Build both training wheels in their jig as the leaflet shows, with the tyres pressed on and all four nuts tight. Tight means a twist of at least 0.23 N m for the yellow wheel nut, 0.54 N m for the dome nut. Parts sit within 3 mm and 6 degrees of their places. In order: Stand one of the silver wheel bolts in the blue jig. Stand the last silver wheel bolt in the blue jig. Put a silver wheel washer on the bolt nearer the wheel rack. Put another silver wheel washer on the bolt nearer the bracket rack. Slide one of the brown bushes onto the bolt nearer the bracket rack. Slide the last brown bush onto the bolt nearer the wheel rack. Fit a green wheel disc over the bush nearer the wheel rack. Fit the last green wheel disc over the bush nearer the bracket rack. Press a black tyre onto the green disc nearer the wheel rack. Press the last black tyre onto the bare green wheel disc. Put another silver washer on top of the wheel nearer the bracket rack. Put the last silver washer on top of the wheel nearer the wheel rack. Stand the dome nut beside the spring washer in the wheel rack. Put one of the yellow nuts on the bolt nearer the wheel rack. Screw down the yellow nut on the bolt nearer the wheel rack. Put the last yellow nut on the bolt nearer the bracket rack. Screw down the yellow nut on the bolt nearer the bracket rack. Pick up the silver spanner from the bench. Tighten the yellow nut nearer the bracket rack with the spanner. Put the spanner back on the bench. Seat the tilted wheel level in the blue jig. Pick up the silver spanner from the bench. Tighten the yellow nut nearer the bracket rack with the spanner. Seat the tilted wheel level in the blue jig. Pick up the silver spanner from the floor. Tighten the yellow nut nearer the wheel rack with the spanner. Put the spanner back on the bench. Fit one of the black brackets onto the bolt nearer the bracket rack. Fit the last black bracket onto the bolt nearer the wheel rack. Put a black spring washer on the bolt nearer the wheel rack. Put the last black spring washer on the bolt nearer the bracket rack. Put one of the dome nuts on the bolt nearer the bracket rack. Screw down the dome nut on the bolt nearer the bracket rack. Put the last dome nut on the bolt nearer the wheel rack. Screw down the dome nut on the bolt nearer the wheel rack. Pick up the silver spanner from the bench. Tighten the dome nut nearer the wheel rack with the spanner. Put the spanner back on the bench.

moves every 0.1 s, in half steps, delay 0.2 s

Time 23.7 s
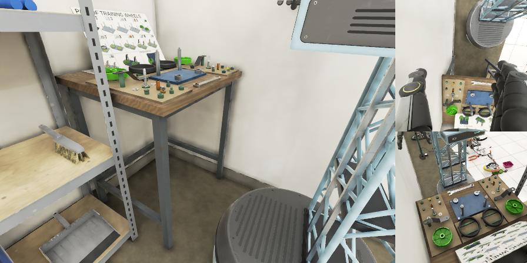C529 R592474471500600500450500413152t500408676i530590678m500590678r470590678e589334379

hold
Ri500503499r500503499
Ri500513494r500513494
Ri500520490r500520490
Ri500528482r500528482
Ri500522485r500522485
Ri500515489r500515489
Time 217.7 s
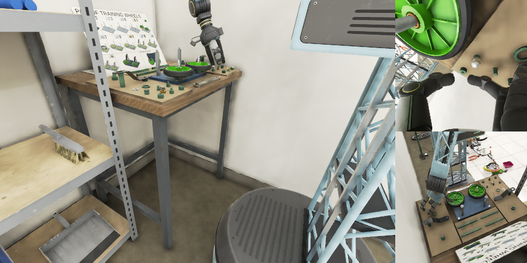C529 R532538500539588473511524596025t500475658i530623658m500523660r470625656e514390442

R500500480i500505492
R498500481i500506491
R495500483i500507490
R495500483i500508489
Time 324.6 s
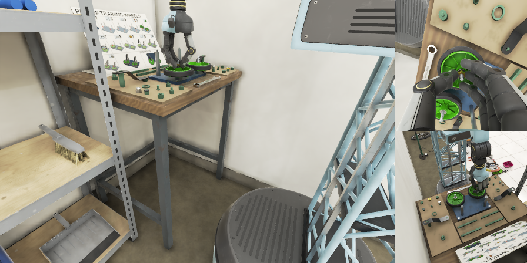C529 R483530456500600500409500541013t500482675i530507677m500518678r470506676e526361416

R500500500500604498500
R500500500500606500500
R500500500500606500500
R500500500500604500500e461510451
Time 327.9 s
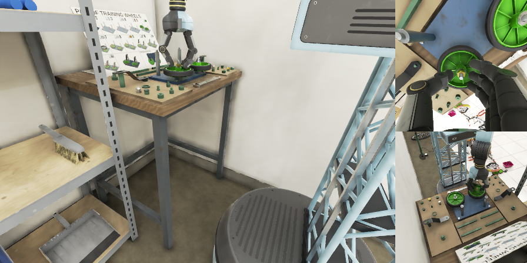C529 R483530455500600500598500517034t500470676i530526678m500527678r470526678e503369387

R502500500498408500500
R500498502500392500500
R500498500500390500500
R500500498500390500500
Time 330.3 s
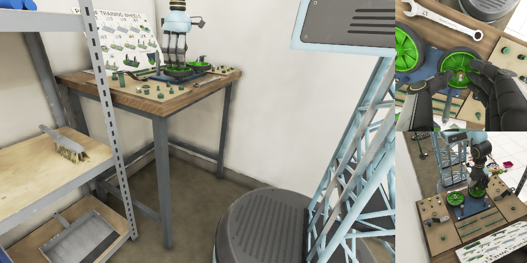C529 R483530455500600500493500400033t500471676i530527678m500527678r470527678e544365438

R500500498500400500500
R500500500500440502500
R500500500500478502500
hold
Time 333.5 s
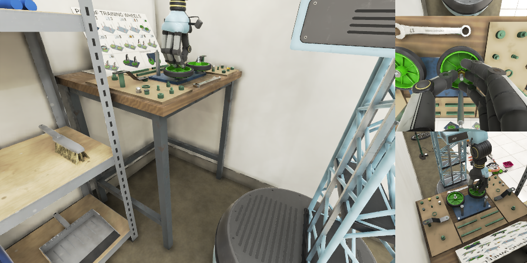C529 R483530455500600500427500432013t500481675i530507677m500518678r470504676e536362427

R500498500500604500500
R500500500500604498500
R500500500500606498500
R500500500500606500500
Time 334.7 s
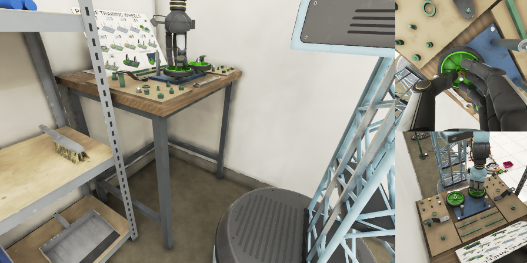C529 R483530455500600500492500600013t500481675i530507677m500518678r470504676e517363404

R500500500500604500500
R500500498500606500500
R500500500500606498500
R500500500500606498500
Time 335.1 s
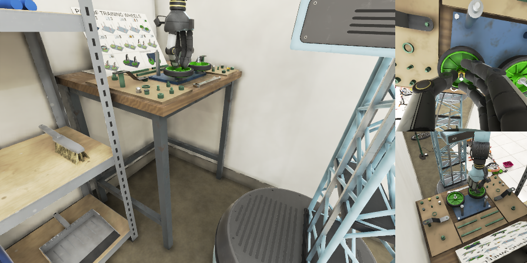C529 R483530455500600499562501579013t500481675i530507676m500518678r470504676e510365396

R500500500502594500500
R500500500502558500500
R500500500500522500500
hold
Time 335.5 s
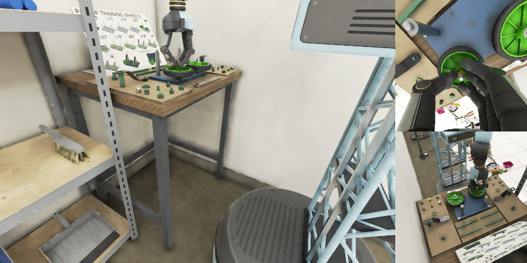C529 R483530455500600500598500521013t500481675i530507676m500517679r470504676e504369388

hold
hold
Rt500504499m500494498
Rt500501500m500498499
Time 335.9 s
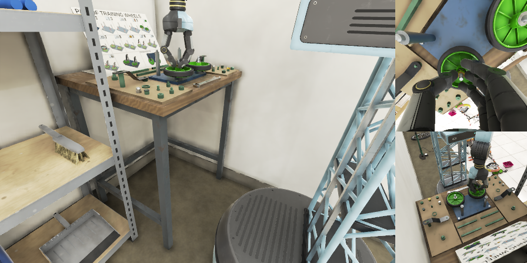C529 R483530455500600500599500517013t500481675i530507676m500517679r470504676e503369388

Rt500499500m500501500
Ri500501500r500501500
Rt500499500i500502500m500501500r500502500
Rt500499500m500501500
Rt500497500i500504500m500503500r500504500
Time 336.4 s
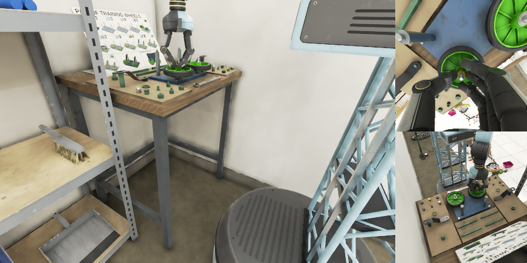C529 R483530455500600500598500517016t500480675i530508676m500519679r470505676e504369388

Rt500493500i500509501m500506500r500509501
Rt500490500i500515501m500508499r500516501
Rt500491500i500515501r500517501
Rt500495500r500514501
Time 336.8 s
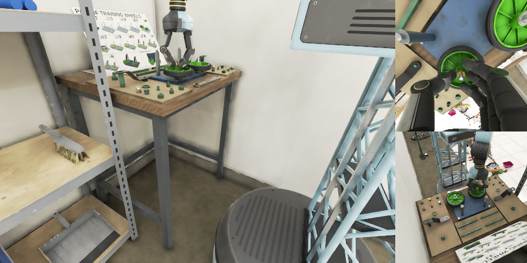C529 R483530455500600500598500517026t500474676i530516677m500524679r470513677e503369388

Rm500501500
Rt500501500
hold
hold
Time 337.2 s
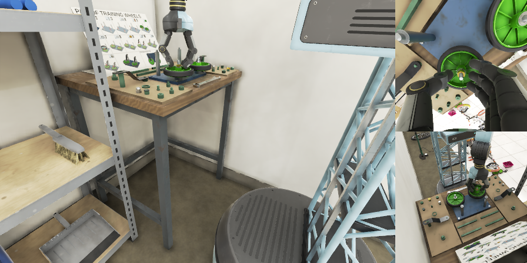C529 R483530455500600500598500517033t500470676i530526678m500527678r470527678e503369388

hold
R500500500500496500500e497502495
R500500500500462500500
R500500498500422500500
R502498500500398500500i500501500
R502498500500392500500
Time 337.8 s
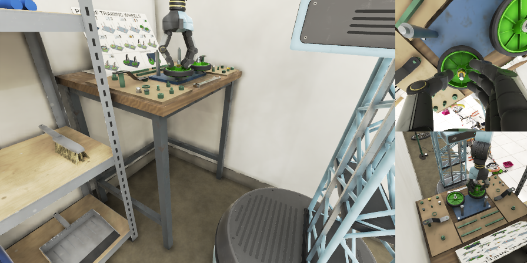C529 R483530455500600500591500542033t500471676i530526678m500527678r470527678e505368391

R500498500500390500500
R500500500500388500500
R502500502500386500500
R500500500500386500500
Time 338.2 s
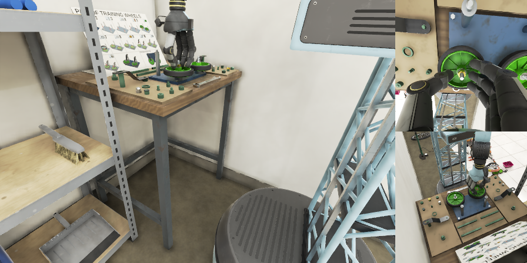C529 R483530455500600500535499594033t500471676i530527678m500527678r470527678e513364399

R500498500498388500500
R500498498498388500500
R500500500498388500500
R500500500500386502500
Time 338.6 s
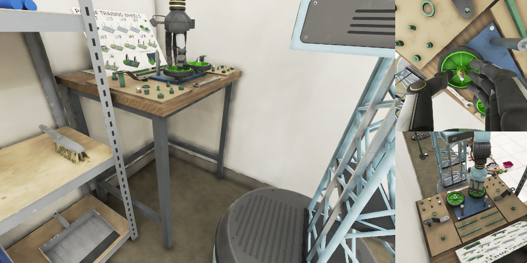C529 R483530455501600500456500590033t500471676i530527678m500527678r470527678e520362408

R500500502500386502500
R502498500500388500500
R500500500500388500500
R500500500498388500500
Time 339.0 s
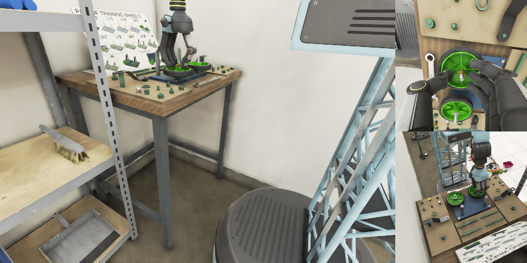C529 R483530455500600501405500531033t500471676i530527678m500527678r470527678e527361417

R500500502498388500500
R500500500500388500500
R500500498500386500500
R502500500500386500500
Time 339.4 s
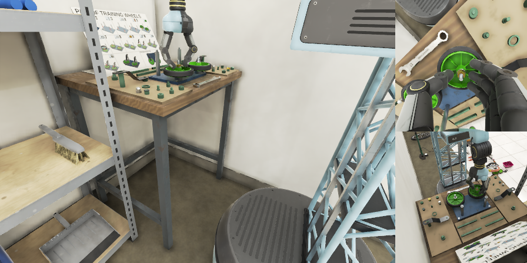C529 R482530455500600500412500453033t500471676i530527678m500527678r470527678e534362426

R500500502500388500500
R500502500498388500500
R500500498498386500500e534512544
R502500502500386502500
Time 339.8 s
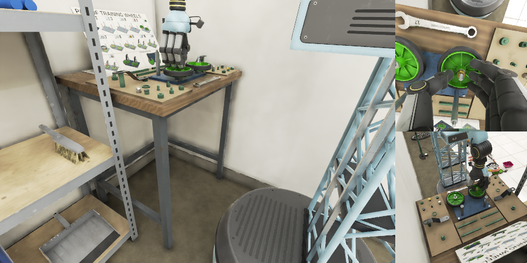C529 R482530455500600500473500404033t500471676i530527678m500527678r470527678e541364435

R500500500500388502500
R500502498500392500500
R500500500500420500500
R500500500500460500500
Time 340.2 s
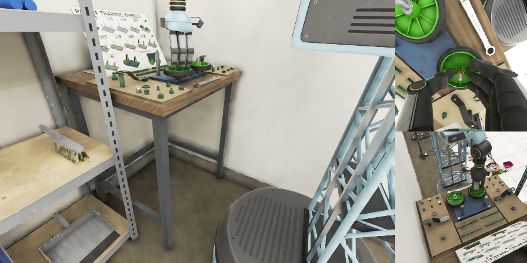C529 R483530455500600500550500413033t500471676i530527678m500527678r470527678e549367443

hold
hold
Rt500503500i500497500m500496500r500497500
Rt500504500i500496500m500495500r500496500
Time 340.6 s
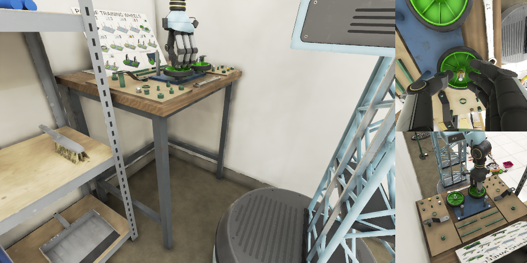C529 R483530455500600500565500424033t500471676i530527678m500527678r470527678e550368445

Rt500504500m500495500r500495500
Rt500504500i500496500m500495500r500496500
Rt500504500i500496500m500495500r500496500
Rt500504500i500496500m500495500r500496500
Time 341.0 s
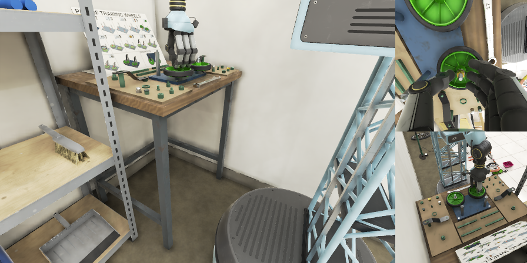C529 R483530455500600500564500423024t500475676i530523678m500522678r470522678e550368445

Rt500504500i500496500m500495500r500496500
Rt500504500i500496500m500495500r500496500
Rt500504500i500496500m500495500r500496500
Rt500499500i500496500m500500499r500495500
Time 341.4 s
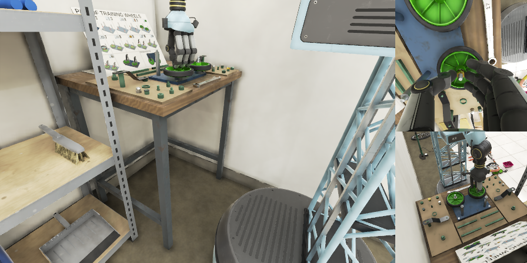C529 R483530455500600500564500423015t500478676i530519678m500517678r470518678e550368445

Ri500496500m500500499
Ri500496500r500495500
R500502498i500496500r500495500
Ri500496500r500495500
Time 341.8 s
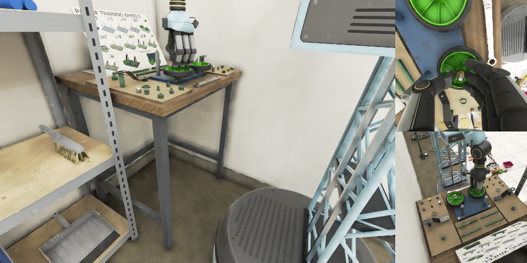C529 R483530455500600500564500423016t500478676i530514678m500517678r470513678e550368445

Ri500496500r500495500
Ri500496500
Ri500499500r500501500
Rt500508498i500498499m500497499r500497499
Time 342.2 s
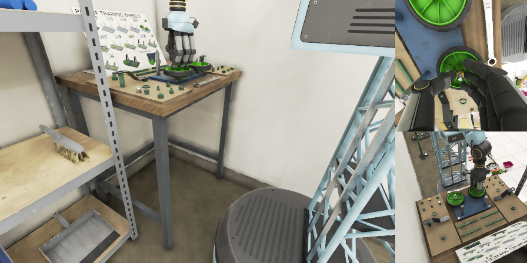C529 R483531455500600500564500423016t500477676i530510678m500517678r470507678e550368445

Rt500515494i500495497m500493497r500494497
Rt500520492i500492496m500490497r500491496
R500500500t500517493m500489496
Ri500495498m500485495r500495498
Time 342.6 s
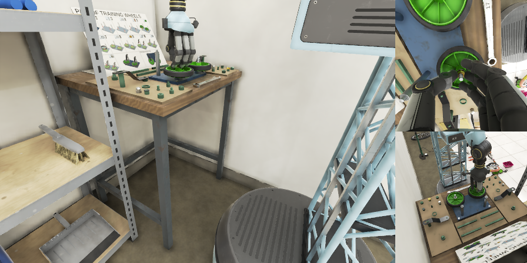C529 R483531455500600500564500423012t500483674i530505675m500518678r470503676e550368445

Rt500512495m500482494r500497499
Ri500498500
R500500500500522500500m500481493
R500500500500558500500r500499500
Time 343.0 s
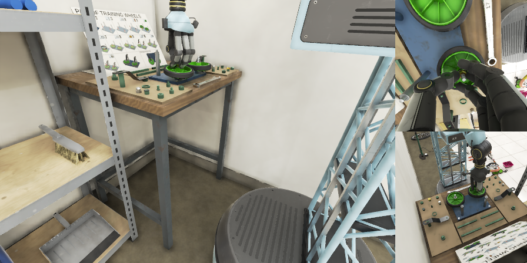C529 R483531455500600500564500423011t500485673i530501674m500520679r470498674e550368445

R500500500500586500500
R500500500500598500500
R502500502500600500500
R500500502500598500500t500513495i500499500m500487496r500499500
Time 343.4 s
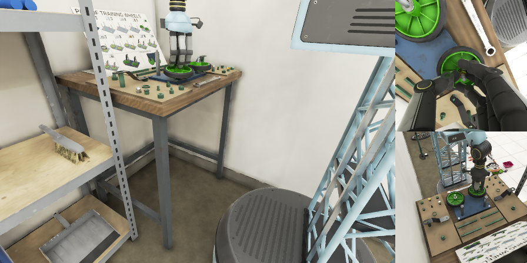C529 R483531455500600499518499402007t500487673i530500674m500517678r470497674e545365440

R500498500500598500500
R500498500502598500500m500486496
R500500500502578498500i500498500m500483494r500498500
R500500498500540498500m500482494
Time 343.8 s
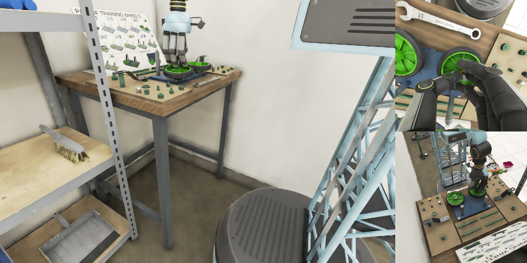C529 R483531455499600500450499413006t500490673i530499674m500519679r470496674e539363432

Rt500510496i500498500m500482494r500501500
R502510500r500499500
Rt500509496m500487496
Ri500499500m500486496r500498500
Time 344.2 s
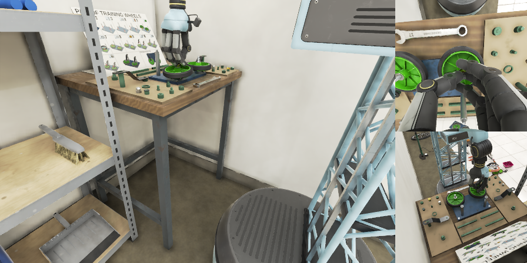C529 R482529455499600500435499424000t500493671i530497674m500516678r470496674e538362430

Rt500506497m500489497
Rt500502499m500496499r500501500
R504512503t500499500i500501500m500500501
R502510502i500502500m500501500r500502500
R502508500t500499500r500502500
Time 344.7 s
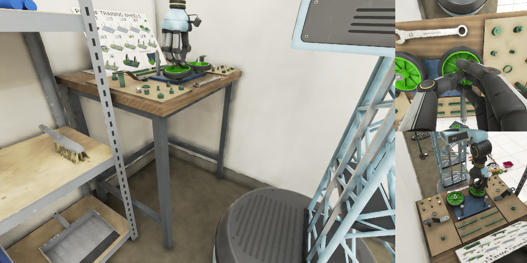C529 R482529455499600499435499424000t500493671i530496674m500516678r470494674e539362430

Rt500499500i500502500m500501500r500503500
Rt500497500i500504500m500503500r500504500
Rt500490502i500511502m500506500r500512502
Rt500482503i500516502m500510500r500516502
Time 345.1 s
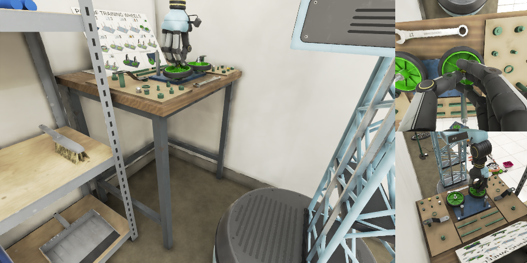C529 R482529455500600500435500424005t500491672i530499674m500519678r470497674e538362430

Rt500475504i500517503m500513500r500523504
Ri500518502m500509500
Rt500490502i500515502m500503500r500515502
Rt500499501m500499500r500509501
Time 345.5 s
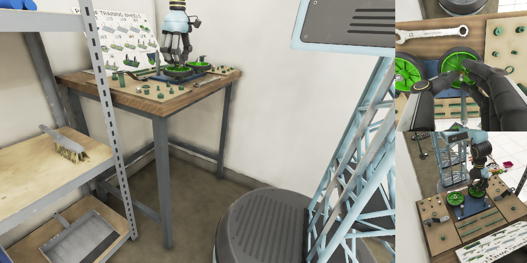C529 R483530455500600500436500424034t500473675i530515676m500530678r470515677e538362430

Rt500503500m500497500
Rt500504500m500497500
Rm500497500
hold
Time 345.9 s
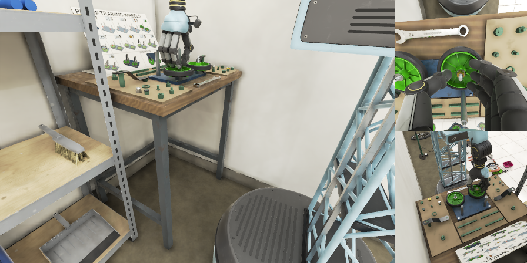C529 R483530455500600500436500423039t500468676i530527678m500530678r470527678e538362430

hold
Rt500501500i500499500r500499500
Rt500505500i500496500m500496500r500495500
hold
Rt500505500i500496500m500496500r500495500
Rt500505500i500496500m500496500r500495500
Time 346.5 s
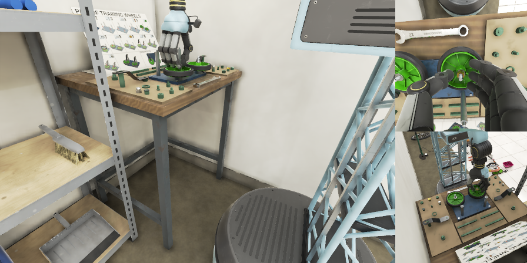C529 R483530455500600500436500423029t500473676i530524678m500525678r470524678e538362430

Rt500505500i500496500m500496500r500495500
Rt500505500i500496500m500496500r500495500
Rt500505500i500496500m500496500r500495500
Rt500505500i500496500m500496500r500495500
